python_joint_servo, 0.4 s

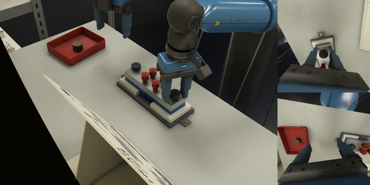R joints -3 -1 114 0 -113 -14, 415 -198 127, 0 0 -100, -28 96 0, 85. L joints -19 5 97 0 -102 -95, 447 89 73, 1 0 -100, 91 -41 1, 42. Torso joints 819. Base. Camera 920 455 608, -51 -54 -67, -73 68 1
right.servo_j([-0.050, -0.022, 1.996, 0.003, -1.976, -0.237])
right.gripper.move(0.085)
left.servo_j([-0.332, 0.085, 1.700, 0.001, -1.773, -1.660])
left.gripper.move(0.042)
torso.move(0.819)
base.move(0.000, 0.000, 0.000)

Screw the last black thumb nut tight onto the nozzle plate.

left.servo_j([-0.339, 0.088, 1.697, -0.012, -1.778, -1.160])
